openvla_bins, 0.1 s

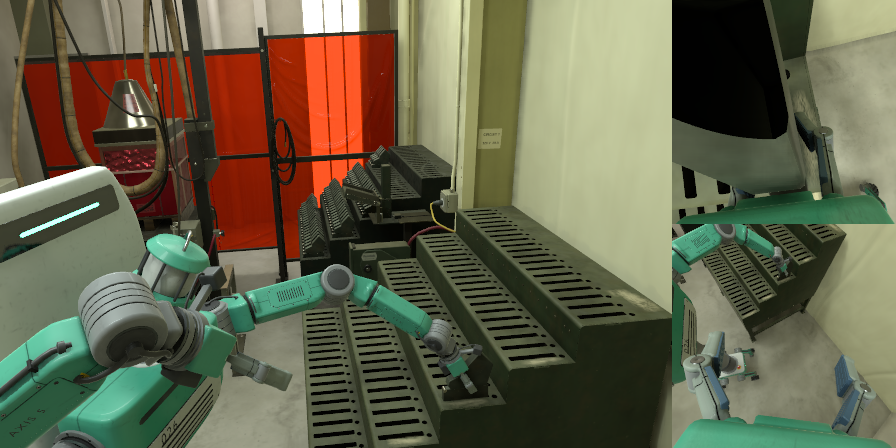R -116 188 668, 47 42 78, 79 20 -58, 116. L 416 501 1521, 53 78 33, 9 33 -94, 26. Base. Camera 2025, -5 -94 -33

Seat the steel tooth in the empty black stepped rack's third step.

128 128 128 128 128 128 255 129 131 129 128 128 128 0 128 128 128
